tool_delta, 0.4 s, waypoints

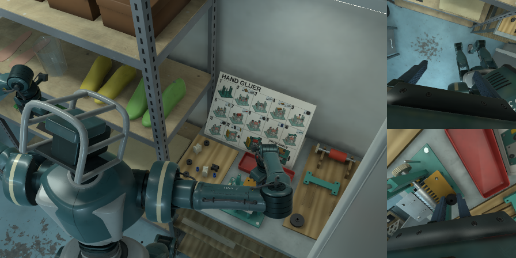R 236 1329 772, 1 100 -1, 78 0 62, 25. L -515 989 810, 0 100 0, 88 0 -47, 110. Base. Camera 1421, -2 79 62, 100 2 0

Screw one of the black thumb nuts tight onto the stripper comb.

R500500500500500510496 B500500500
